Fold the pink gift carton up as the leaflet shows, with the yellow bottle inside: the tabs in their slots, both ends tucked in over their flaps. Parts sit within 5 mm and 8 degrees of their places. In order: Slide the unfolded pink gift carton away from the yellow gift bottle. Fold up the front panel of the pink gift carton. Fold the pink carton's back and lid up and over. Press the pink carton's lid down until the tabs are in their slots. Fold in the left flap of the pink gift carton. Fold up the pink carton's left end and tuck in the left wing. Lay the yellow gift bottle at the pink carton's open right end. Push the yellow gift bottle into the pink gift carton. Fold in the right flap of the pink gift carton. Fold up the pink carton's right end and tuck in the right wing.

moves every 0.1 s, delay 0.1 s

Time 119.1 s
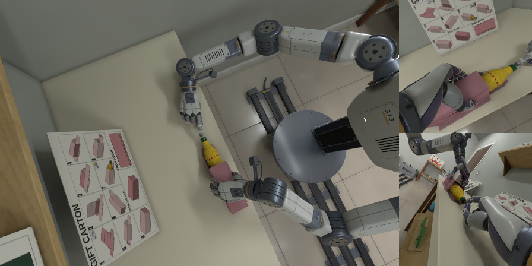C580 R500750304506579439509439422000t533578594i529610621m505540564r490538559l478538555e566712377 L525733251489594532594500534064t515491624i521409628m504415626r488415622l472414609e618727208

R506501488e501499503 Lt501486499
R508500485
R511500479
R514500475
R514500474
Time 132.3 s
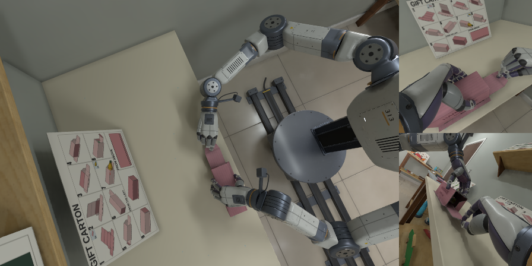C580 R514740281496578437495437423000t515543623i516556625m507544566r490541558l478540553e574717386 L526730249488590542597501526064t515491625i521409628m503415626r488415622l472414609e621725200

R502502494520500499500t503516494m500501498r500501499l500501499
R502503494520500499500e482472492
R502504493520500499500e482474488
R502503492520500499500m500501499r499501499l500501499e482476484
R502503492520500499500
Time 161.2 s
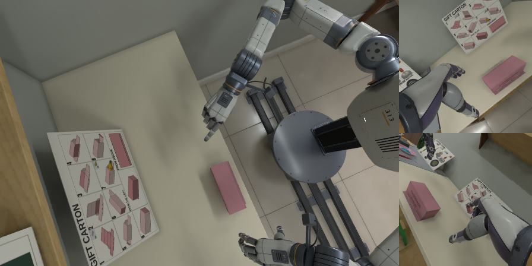C580 R516706294476591466450458424056t538505626i516609622m506543585r490539571l479539561e575692401 L549700210497599516598500521096t515512623i521395624m504393625r488393621l472396602e630706176

Rt512585453i509529478m499605509r492600525l480567535
Rt484562462m501579481r495588498l480580508
Rt481530482i502503496m501525486r499549481l488556489
Rt489509496i501500499m500502498r500513490l498519489
Rt497496507i501491508m500473516r500494504l500504496
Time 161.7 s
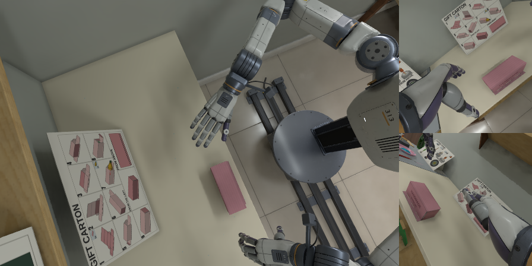C580 R516706294476591465450458424028t561600576i526640601m504647608r483639604l459617591e575692401 L549700210497599516598500521096t515512623i521395624m504393625r488393621l472396602e630706176

Rt491489513i503483513m500420510r503444518l503476512
Rt483483516i503481513m501397471r507404491l513434505
Rt476482511i502480511m501423445r507412452l518422473
Rt482487506i501489505m501470450r505454439l513446456
Rt489496500i500494502l507483462
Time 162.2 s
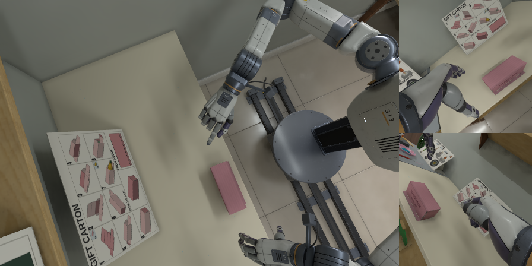C580 R516706294476591466450458424000t538583594i529611622m505540579r490539582l473541584e575692401 L549700210497599516598500521096t515512623i521395624m504393625r488393621l472396602e630706176

Rt497498500i500501499m500500493l503500486
Rt500498500i500503498m500501495r500500497l501501494
Rt500500499i500504497m500501496l501500498
Rt500499500i501504497l500500498
Ri501504497l500500498
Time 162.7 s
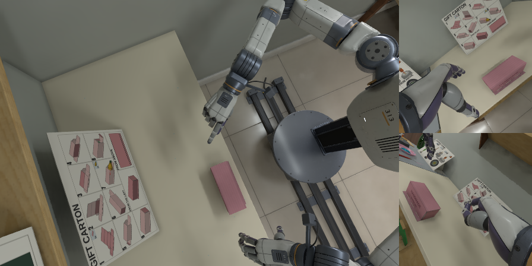C580 R516706294476591466450458424000t533579594i528606624m505540565r490538559l478537557e575692401 L549700210497599516598500521096t515512623i521395624m504393625r488393621l472396602e630706176

Ri501504497
R506506490501499499500i500504497
R517514473502497499500i500504497
R525521460503495498500i500504497
R528523456503494498500i501504497
R527522457503494498500i501504497
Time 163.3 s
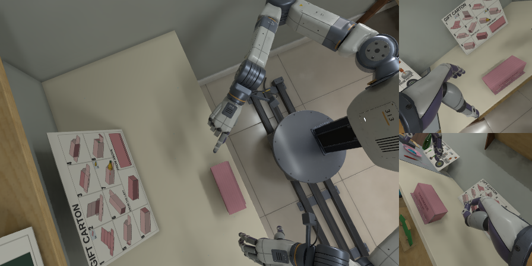C580 R522711285479592467452461421000t533578595i528606624m505540564r490538559l478537555e571696396 L549700210497599516598500521096t515512623i521395624m504393625r488393621l472396602e630706176

R528522457503494498500i501504497
R525527461504495499500
R521535466504495499500i500504497
R514537478503495498500i500504497
R506532491502496499500i500504497e502509495
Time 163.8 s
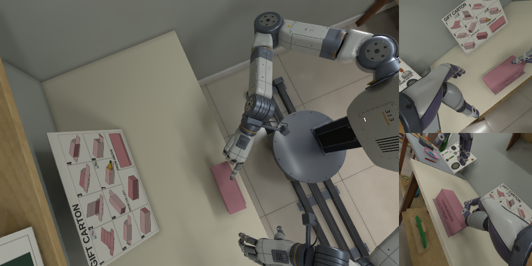C580 R535725265485595471459467415000t533578595i528606624m505540564r490538559l478537555e564707379 L549700210497599516598500521096t515512623i521395624m504393625r488393621l472396602e630706176

R501522500i501504497
R500514501500499500500i501504497
R500508500i501504497
R500507500i501503497
R500507500
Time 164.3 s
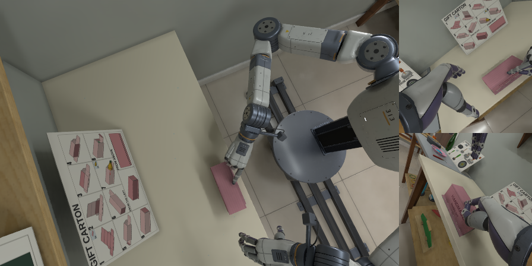C580 R536735262487595471463469413000t533578595i528608623m505540564r490538559l478537555e565710378 L549700210497599516598500521096t515512623i521395624m504393625r488393621l472396602e630706176

R500507500
R500505500i500498499
Ri500498500
Ri500498500
R500503500
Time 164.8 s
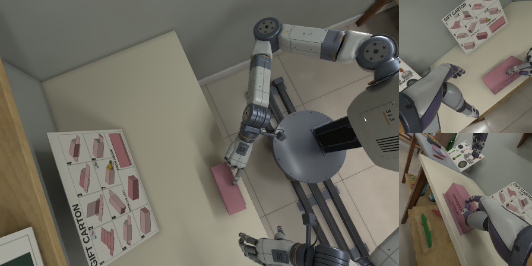C580 R537736262487595471463468413000t533578595i529613619m505540564r490538559l478537555e566710378 L549700210497599516598500521096t515512623i521395624m504393625r488393621l472396602e630706176

hold
Ri500496502
hold
Ri500495503
hold
Ri501494503
hold
Ri500494503
Ri500494503
Ri500493503
Ri500492503
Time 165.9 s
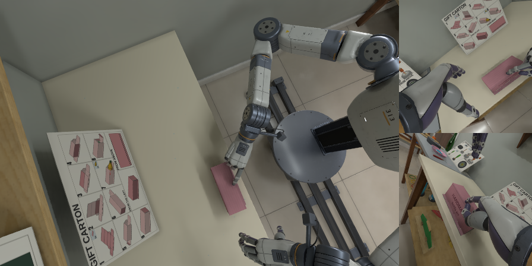C580 R537736262487595471463468413000t533578595i529612621m505540564r490538559l478537555e566710378 L549700210497599516598500521096t515512623i521395624m504393625r488393621l472396602e630706176

Ri500492503
Ri500492503
Ri499492503
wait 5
Ri500492502
hold
Ri500491502
hold
Ri499491503
Ri499491503
Ri499490503
Ri499491503
Ri499490504
hold
hold
hold
Ri499491503
hold
R500498501
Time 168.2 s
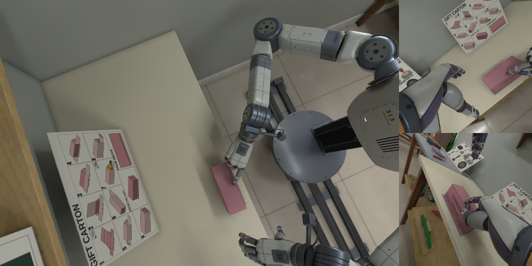C580 R537736262487595470463467413000t533578595i529610622m505540564r490538559l478537555e566710378 L549700210497599516598500521096t515512623i521395624m504393625r488393621l472396602e630706176

R499486501
R497471504501501499500i500492502
R495458509500503500500i500500499
R490456519499504501500i501507498
R483463529498504501500i501508497
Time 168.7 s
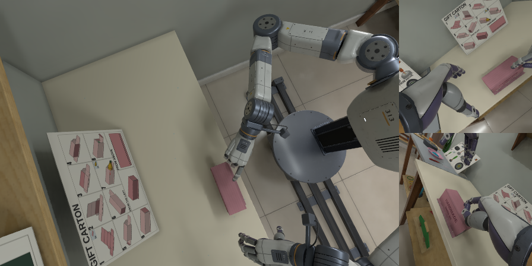C580 R535723265486595471460468414000t533578595i528602624m505540564r490538559l478537555e564706379 L549700210497599516598500521096t515512623i521395624m504393625r488393621l472396602e630706176

R478471537498505501500
R476474541498505501500
R477474541498504501500i500501500
R477475540498504501500
R481480531498504501500
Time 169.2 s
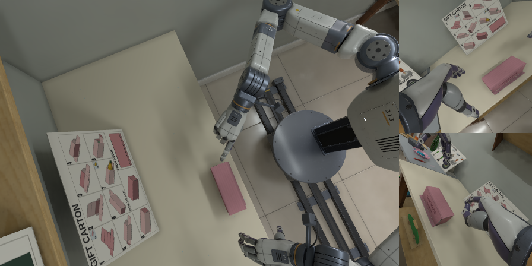C580 R524708284482593469454464418000t533578595i529610621m505540564r490538559l478537555e569696392 L549700210497599516598500521096t515512623i521395624m504393625r488393621l472396602e630706176

R490490516
hold
hold
hold
hold
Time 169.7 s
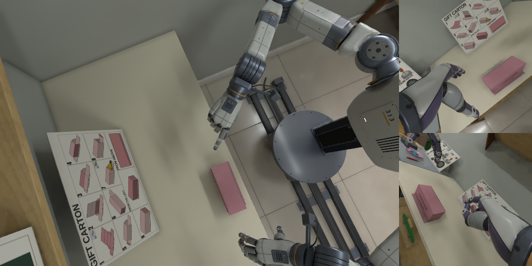C580 R520704290481593468452463420000t533578595i529610621m505540564r490538559l478537555e572693398 L549700210497599516598500521096t515512623i521395624m504393625r488393621l472396602e630706176

L500500500
hold
hold
hold
hold
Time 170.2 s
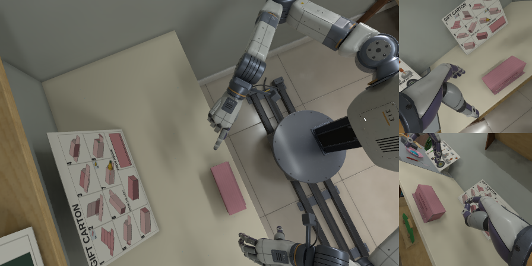C580 R520704290481593468452463420000t533578595i529610621m505540564r490538559l478537555e572693397 L549700210497599516598500521096t515512623i521395624m504393625r488393621l472396602e630706176

hold
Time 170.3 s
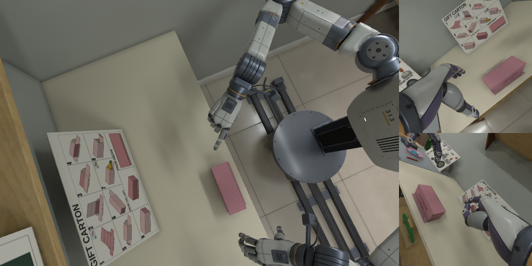C580 R520704290481593468452463420000t533578595i529610621m505540564r490538559l478537555e572693397 L549700210497599516598500521096t515512623i521395624m504393625r488393621l472396602e630706176

hold
hold
hold
hold
hold
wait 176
done
